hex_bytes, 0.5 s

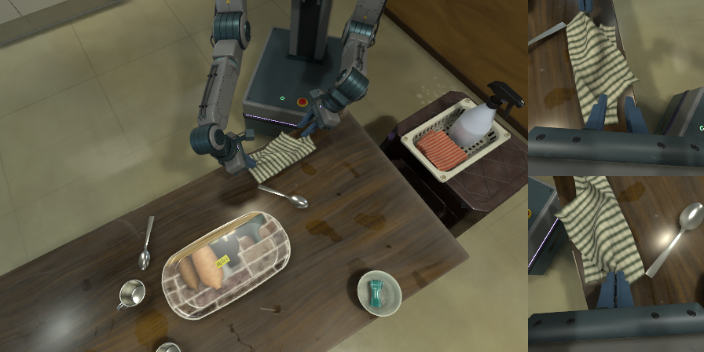R -67 871 462, 47 88 13, 27 0 -96, 2. L 97 857 573, -56 82 -13, -24 -1 97, 25. Camera 1418, -3 90 43, 100 3 0

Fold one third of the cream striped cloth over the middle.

80A7F97F9800800800FFF8608858C57F98AD904AED
